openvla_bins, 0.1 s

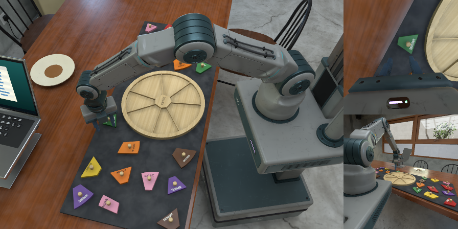R -242 39 1037, 1 57 82, 92 -33 22, 46. Base. Camera 1661, -1 -57 -82

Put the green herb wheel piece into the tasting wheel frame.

128 126 130 128 128 128 107 128 128 128
